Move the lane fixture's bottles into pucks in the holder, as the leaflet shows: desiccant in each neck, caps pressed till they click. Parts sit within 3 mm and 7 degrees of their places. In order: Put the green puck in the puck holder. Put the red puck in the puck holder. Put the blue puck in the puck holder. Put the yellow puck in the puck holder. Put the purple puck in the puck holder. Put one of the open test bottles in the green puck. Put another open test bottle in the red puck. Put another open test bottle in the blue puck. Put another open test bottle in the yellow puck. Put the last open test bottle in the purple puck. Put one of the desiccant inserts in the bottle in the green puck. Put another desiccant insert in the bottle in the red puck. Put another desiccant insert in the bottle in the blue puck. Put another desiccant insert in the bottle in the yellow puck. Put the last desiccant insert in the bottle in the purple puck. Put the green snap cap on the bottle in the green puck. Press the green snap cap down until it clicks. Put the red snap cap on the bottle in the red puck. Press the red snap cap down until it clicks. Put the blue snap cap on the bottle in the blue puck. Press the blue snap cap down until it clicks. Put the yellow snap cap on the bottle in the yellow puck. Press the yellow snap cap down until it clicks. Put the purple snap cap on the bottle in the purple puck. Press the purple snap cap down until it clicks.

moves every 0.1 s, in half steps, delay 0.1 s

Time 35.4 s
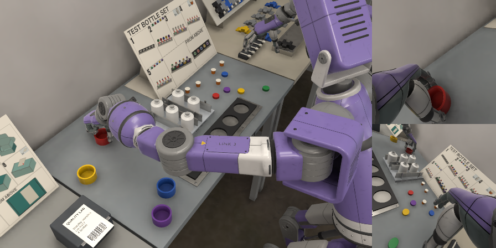C544 R579687548500600500401500511096t515488623i524605624m506606625r490540566e674650528 L433721469500600500581500441053t515489625i524420626m506421626r490460566e500664398

L500488500t501486498i499507499m500507498r500500497
L504476500t501479497i499510499m499510498
L521460496500502500500r500500497
L540448493500506500500t501479497i499512499m500512498r500500497
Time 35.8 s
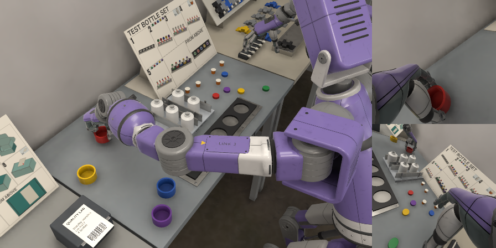C544 R579687548500600500401500511096t515488623i524605624m506606625r490540566e674650528 L435716469500600500580500441051t515488624i524421625m506422625r490460563e499661395

L566450489500512500500e491468435
L587460485500518500500r500500497
L599474482498522499500
L601486482499524497500i499511498r500499497
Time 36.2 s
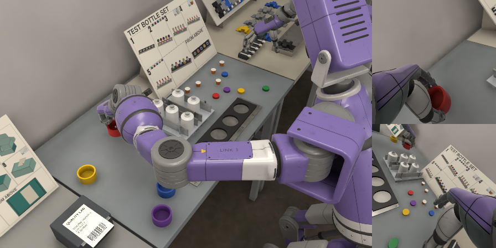C544 R579687548500600500401500511096t515488623i524605624m506606625r490540566e674650528 L451707466498600500573501432050t515488624i524422626m506423626r490460559e498656380

L605490484499526497500
L605492484499528497500
L605494484499530497500r500499499
L605496484499532497500
